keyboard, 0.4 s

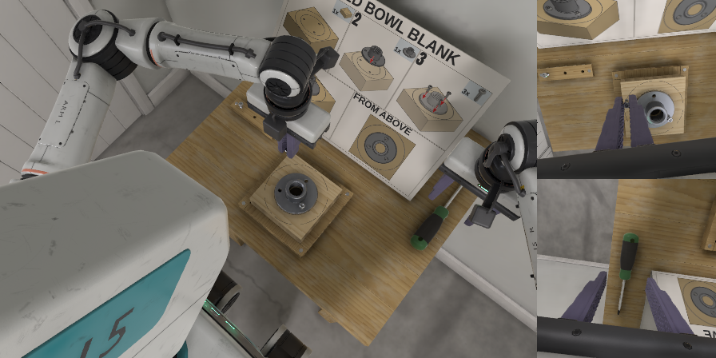R 294 734 208, 0 100 0, -76 0 65, 64. L 2 721 320, 0 100 0, 80 0 -60, 10. Base. Camera 1641, -5 94 34, 100 5 0

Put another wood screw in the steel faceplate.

L> d33 f23 s39 e3 x10
